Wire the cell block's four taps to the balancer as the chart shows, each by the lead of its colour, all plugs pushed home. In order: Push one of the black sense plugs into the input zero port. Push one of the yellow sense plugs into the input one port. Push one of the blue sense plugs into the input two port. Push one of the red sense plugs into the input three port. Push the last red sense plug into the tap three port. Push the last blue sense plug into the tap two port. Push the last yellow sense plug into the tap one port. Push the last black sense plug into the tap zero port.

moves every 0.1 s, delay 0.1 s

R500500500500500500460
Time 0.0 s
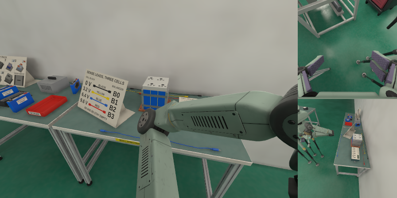C532 R573573255541582461431500428120e506578336 E521532

R501499497500498501460
R503497492499494501460
R504496490498490502460
R504497492497487503460
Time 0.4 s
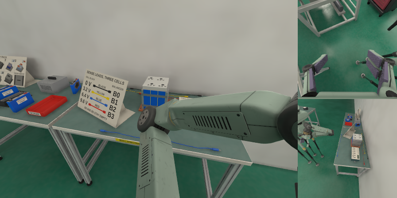C532 R574572253542583462435498424101e506576336 E521532

R503498496497487503460
R502499499498490503460
R501500500498494502460
R501500500499497500460
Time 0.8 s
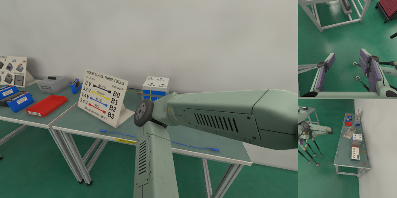C532 R575571252544583467448493415064e504568335 E521532

R500500500500499500466
R500500500
hold
hold
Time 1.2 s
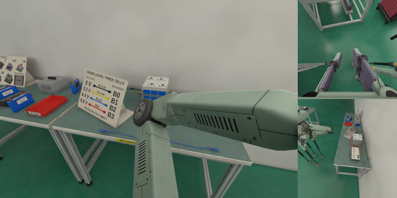C532 R575571252544583467450492414028e503567335 E521532

hold
hold
B500498501
B501496502
B501495504
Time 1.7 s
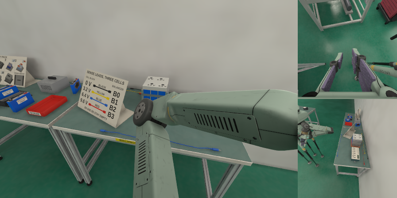C532 R576571252544583467450492414026e503567335 E521532

B502493505
B502491506
B502489507
B502488508
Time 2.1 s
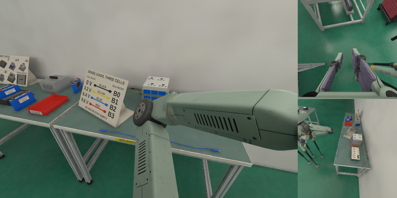C532 R575571252544583467450492414026e503567335 E521532

B503486509
B503484510
B504482511
B504481512
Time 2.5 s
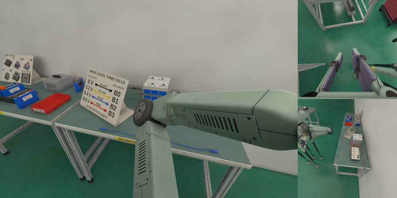C532 R576571252544583467450492414026e503567335 E521532

B504480513
B505478514
B505477516
B505475517
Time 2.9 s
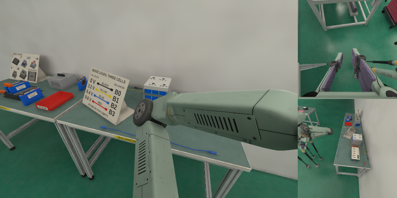C532 R576571252544583467450493414026e503567335 E521532

B506473517
B506471518
B506471519
B507470520
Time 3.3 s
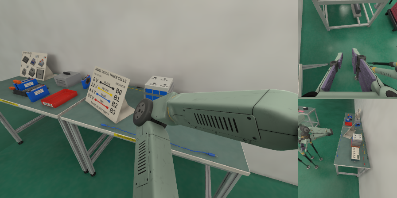C532 R575571252544583467450492414026e502567335 E521532

B507468521
B508466522
B508465523
B508465523
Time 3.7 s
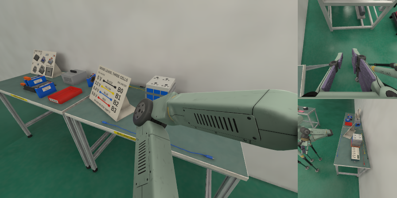C532 R575571252544583467450492414026e502567335 E521532

B508463524
B508462524
B509460526
B509459527
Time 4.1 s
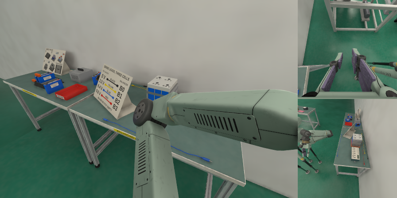C532 R576571252544583467450492414026e503567335 E521532

B509459527
B509458528
B510457528
B510456528
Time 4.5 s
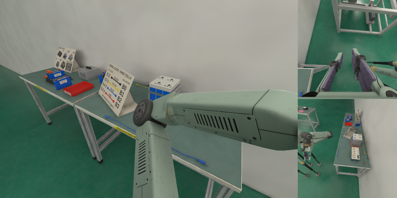C532 R575571252544583467450492414026e503567335 E521532

B510455529
B510455530
B511454530
B511454530
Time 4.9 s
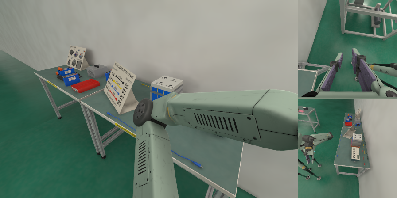C532 R576571252544583467450492414026e503567335 E521532

B511453530
B511453531
B510453531
B510453531
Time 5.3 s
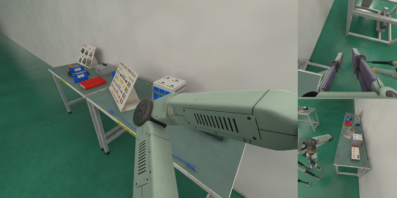C532 R575571252544583467450492414026e502567335 E521532

B511453531
B511452531
B511452531
B511451531
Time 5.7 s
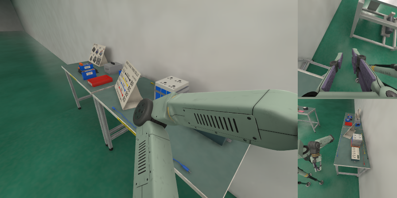C532 R576571252544583467450492414026e502567335 E521532

B511452531
B511452532
B511453531
B511453531
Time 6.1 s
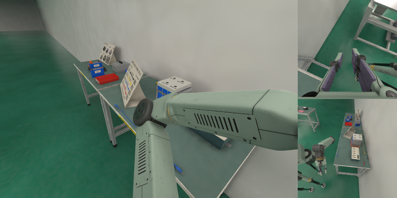C532 R576571252544583467450492414026e502567335 E521532

B510453530
B511453531
B510454530
B511454530
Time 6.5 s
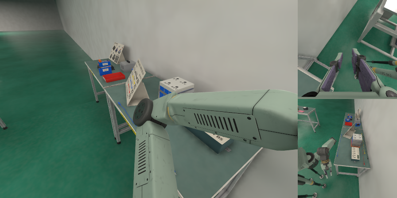C532 R575571252544583467450492414026e502567335 E521532

B510454529
B510455529
B510456529
B510457529
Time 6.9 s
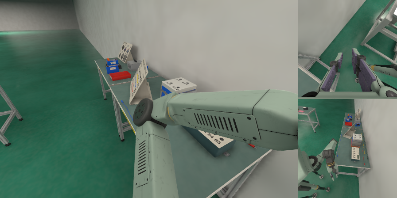C532 R575571252544583467450492414026e502567335 E521532

B510457528
B509458527
B509459527
B509460526
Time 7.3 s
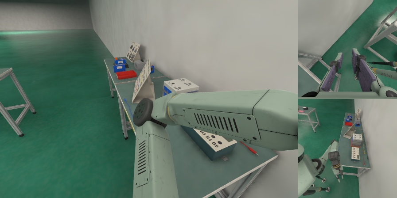C532 R576571252544583467450492414026e503567335 E521532

B509462525
B508463524
B508463524
B508465522
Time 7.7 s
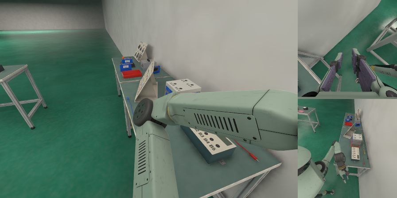C532 R576571252544583467450492414026e503567335 E521532

B508466522
B507467522
B507468521
B506470519
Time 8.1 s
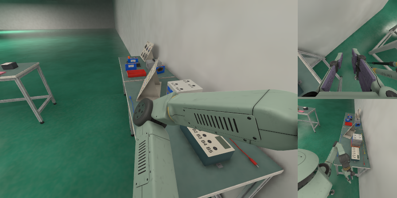C532 R575571252544583467450492414026e503567335 E521532

B506472519
B506473518
B506474517
B505476515
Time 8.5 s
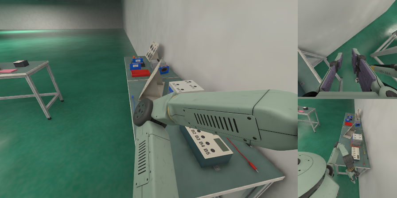C532 R576571252544583467450492414026e503567335 E521532

B504478514
B504479514
B504481513
B504482511
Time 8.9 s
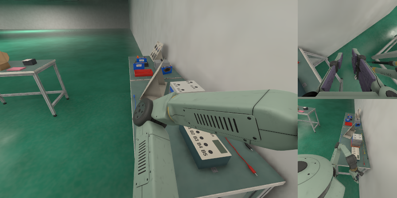C532 R575571252544583467450492414026e503567335 E521532

B504484510
B503485510
B503487509
B502489507
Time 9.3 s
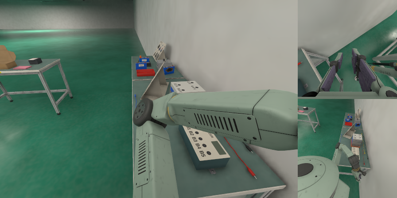C532 R576571252544583467450492414026e503567335 E521532

B502491506
B501493505
B501494504
B501496502
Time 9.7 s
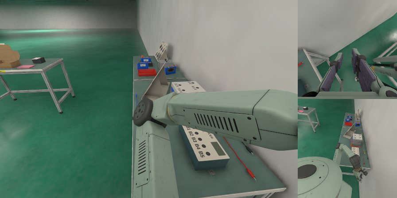C532 R576571252544583467450492414026e503567335 E521532

hold
B500498501
B500495503
B501490506
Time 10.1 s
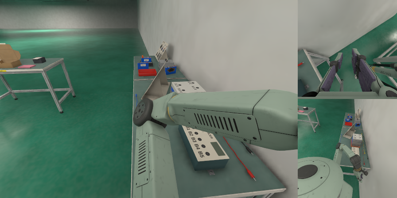C532 R576571252544583467450492414026e503567335 E521532

B501485509
B502480512
B502475515
B503471517
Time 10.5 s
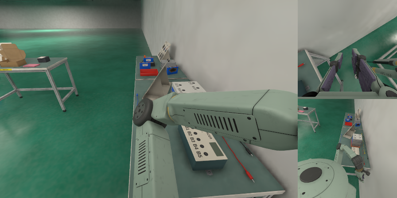C532 R576571252544583467450493414026e503567335 E521532

B503467519
B503464521
B504461524
B504459525
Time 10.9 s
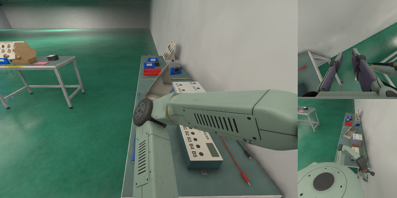C532 R575571252544583467450492414026e503567335 E521532

B504457526
B504457526
B505456526
B505456526
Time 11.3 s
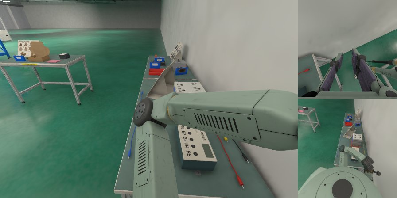C532 R576571252544583467450492414026e503567335 E521532

B504459524
B503461523
B503463523
B503466521
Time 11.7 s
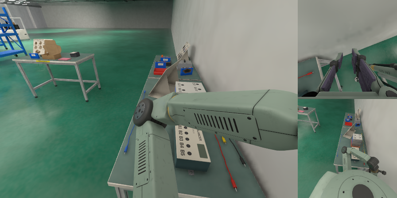C532 R576571252544583467450492414026e503567335 E521532

B503469518
B503473516
B502478513
B501484510
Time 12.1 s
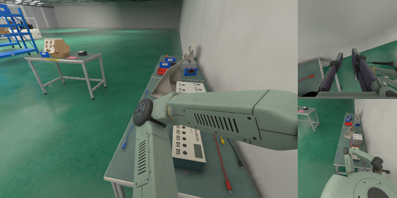C532 R575571252544583467450492414026e503567335 E521532

B501489507
B501494504
hold
hold
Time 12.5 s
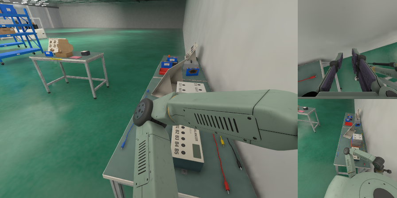C532 R575571252544583467450492414026e503567335 E521532

hold
R505498496499495501500
R510497492498490502500
R511499494497486504500
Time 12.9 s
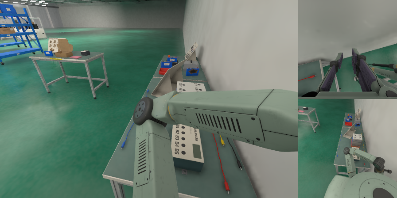C532 R577571251545584468454491412026e503565334 E521532

R508504500496483504500
R505509508495481505500
R503512514495481505500
R502515519495482505500
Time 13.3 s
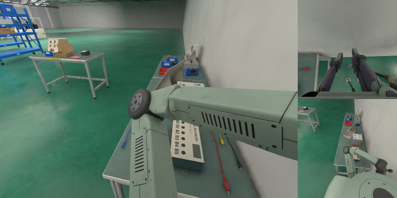C532 R580573252546585475478483404026e501557332 E521532

R502517522495482505500
R501518525495482506500
R502519528495482506500e481508499
R502520529494483506500
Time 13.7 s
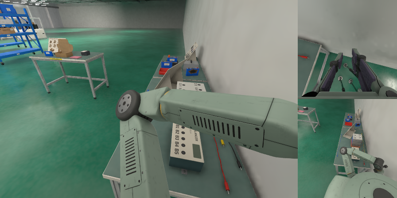C532 R581580261545587480505475403026e492557331 E521532

R503522531494483506500
R504522533495483507500
R505523535495482507500
R506523536494482507500
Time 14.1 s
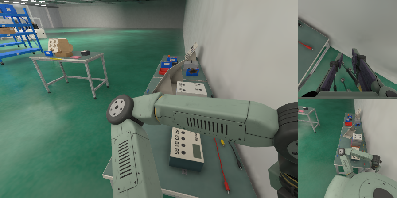C532 R582589275541590483532469410026e485561330 E521532

R507524538494483508500
R509523538495483508500
R510524539495483508500
R511524539495483508500e507503503
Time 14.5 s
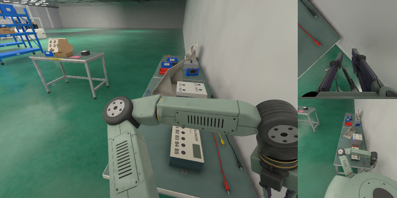C532 R586600291534593484557466425026e482563330 E521532

R512524540495483508500
R514524540495483509500
R516524541495484509500
R518523541495484509500
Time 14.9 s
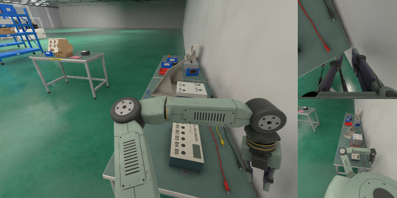C532 R591611308526595483577469444026e486565331 E521532

R519524542495484509500
R522524543495484509500
R522523541496484508500
R520519535497487507500
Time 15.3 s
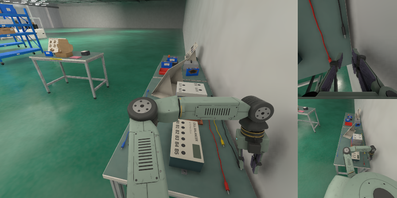C532 R600621326517597480591477467026e497566334 E521532

R516512524498491505500
R509505512
R504501504501498501500
R501500500
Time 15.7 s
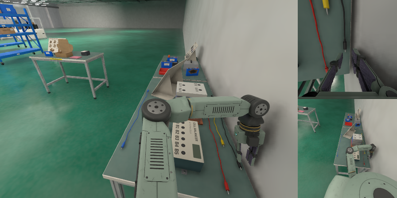C532 R605626335513597479596483478026e507568335 E521532

hold
hold
hold
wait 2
R501507506
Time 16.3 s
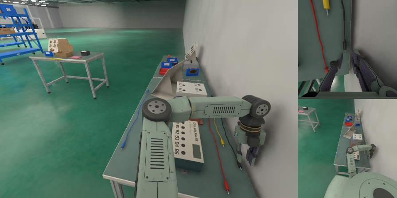C532 R605626335512597480596483478026e508568335 E521532

R502515513499500499500
R503520514
R502519510
R501518505
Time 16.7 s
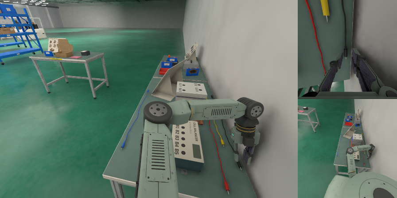C532 R606632339513597479596482478026e509571335 E521532

R500517502
R500512500
hold
hold
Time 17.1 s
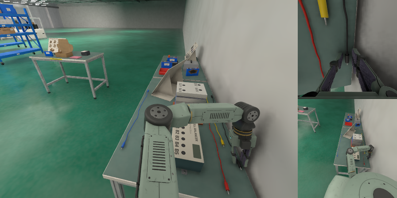C532 R606637340513597479596482478025e509574336 E521532

R500503500500500500474
hold
hold
hold
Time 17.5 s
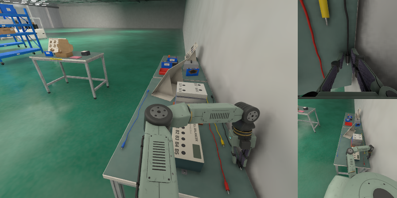C532 R606638341513597479596483478016e509574336 E521532

hold
hold
hold
hold
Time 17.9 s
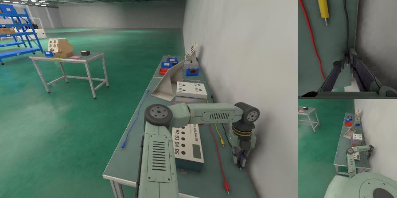C532 R606638341513597479596482478011e509574336 E521532

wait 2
R497490502503500498500e493498500
R493480505507501496500e482488498
R487475510512502495500e474480496
R484476511515502494500e469481495
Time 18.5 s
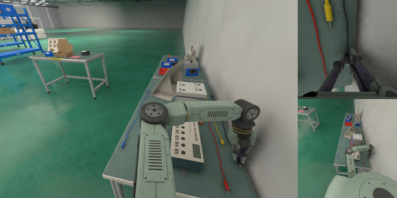C532 R604632342517598486595480476011e506572335 E521532

R482479513516502493500
R482482513517503493500
R482484514517503493500
R482485514517503493500
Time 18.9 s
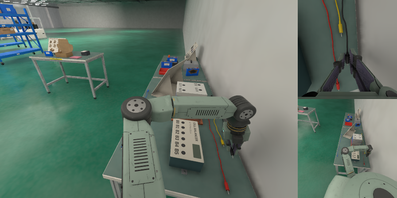C532 R596624347526596509592478467011e492565333 E521532

R481485514516503493500
R480486515517503493500
R480488515517503493500
R480489515516503493500
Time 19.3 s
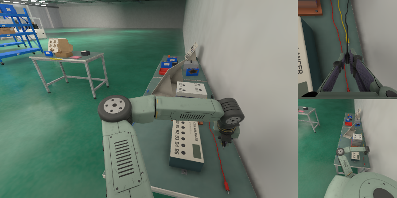C532 R588618354537588531588478458011e477561328 E521532

R479489516517503493500
R479489517517503493500
R478490518517504493500
R477491519517504494500
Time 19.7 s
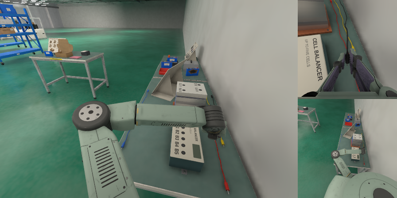C532 R579613361547574549584480449011e463562321 E521532

R476492520517503494500
R475493521517503493500
R473494522517504493500
R472495524517505493500e467531472
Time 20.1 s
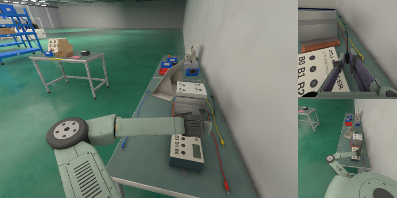C532 R569610369556555562579487440011e448570313 E521532

R471497525517505493500e471532472
R470499527517505494500
R467501528516506494500e478543470
R468502528515507494500e483544472
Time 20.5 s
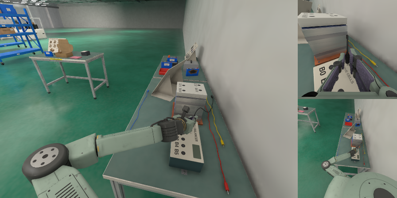C532 R557609380565533568573495432011e436584301 E521532

R476505520511505495500e490533480
R489506509506502497500e497522490
R497505502e499511496
R499502501e500504499
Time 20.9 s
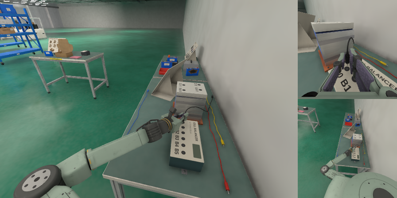C532 R548610387571520567569501427011e432597293 E521532

hold
hold
hold
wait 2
R500504499500500499500
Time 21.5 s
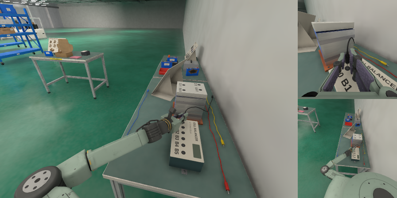C532 R548611387571520568569500428011e432598293 E521532

R499507499500500498500e501518495
R499510500e502522495
R499511500e502517496
R500513500e502516496
